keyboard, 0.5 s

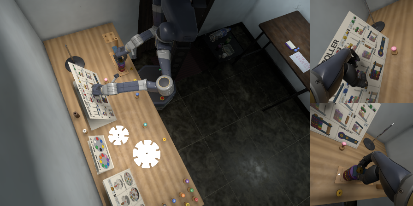R -94 1256 801, 0 100 0, -99 0 -12, 16, tips 14 31 124, 24 60 126, 6 63 125, -10 41 58, -22 41 52. L -209 1219 515, 1 100 2, 93 0 -37, 28, tips 16 -17 107, 16 -77 108, 6 -43 74, -10 -40 66, -21 -39 59. Base. Camera 1393, 12 93 35, 99 -13 0

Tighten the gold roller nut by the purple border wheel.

R> a1 e58 x15 thumb 1 1 0 ring 0 2 -2 L> x1
